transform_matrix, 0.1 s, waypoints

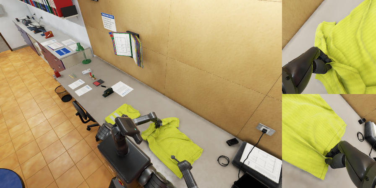R 361 -227 31, -21 0 -98, 98 1 -21, 0, tips 16 40 124, 21 51 126, 5 47 126, -12 46 122, -28 88 110. L 529 197 40, -25 2 -97, -96 10 25, 0, tips 11 -43 124, 21 -49 125, 3 -51 127, -12 -47 122, -27 -49 109. Base. Camera -173 -370 1359, 49 55 -68, 71 -70 -6
right matrix: -0.005 0.978 -0.211 0.361 1.000 0.005 0.001 -0.227 0.002 -0.211 -0.978 0.031; gripper: 0.000; thumb: 0.016 0.040 0.124; index: 0.021 0.051 0.126; middle: 0.005 0.047 0.126; ring: -0.012 0.046 0.122; little: -0.028 0.088 0.110
left matrix: -0.100 -0.963 -0.249 0.529 -0.995 0.097 0.025 0.197 0.000 0.250 -0.968 0.040; gripper: 0.000; thumb: 0.011 -0.043 0.124; index: 0.021 -0.049 0.125; middle: 0.003 -0.051 0.127; ring: -0.012 -0.047 0.122; little: -0.027 -0.049 0.109
base: 0.000 0.000 0.000

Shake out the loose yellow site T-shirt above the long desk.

right matrix: 0.000 0.978 -0.210 0.362 1.000 0.000 0.004 -0.227 0.004 -0.210 -0.978 0.031; thumb: 0.021 0.079 0.101; index: 0.018 0.025 0.113; middle: 0.005 0.036 0.119; ring: -0.012 0.047 0.122; little: -0.028 0.089 0.110
left matrix: -0.101 -0.965 -0.243 0.532 -0.995 0.098 0.026 0.197 -0.002 0.244 -0.970 0.037; thumb: 0.021 -0.081 0.101; index: 0.018 -0.026 0.113; middle: 0.005 -0.037 0.119
